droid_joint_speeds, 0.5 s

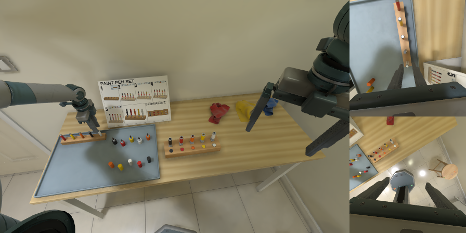R joints 101 46 -73 136 -66 101 -66, 394 -199 488, -1 0 -100, -34 -94 0, 128. L joints 85 61 -122 78 96 -54 -55, 576 561 106, 0 0 -100, 94 34 0, 30. Torso joints 884. Base. Camera 133 16 808, 65 12 -75, 19 -98 0

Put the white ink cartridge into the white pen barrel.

[0.00, 0.00, 0.00, 0.00, 0.00, 0.00, 0.00, 0.00, -0.05, -0.03, 0.00, -0.01, -0.01, 0.04, 0.02, 0.77, 0.000, 0.000, 0.000, 0.000]
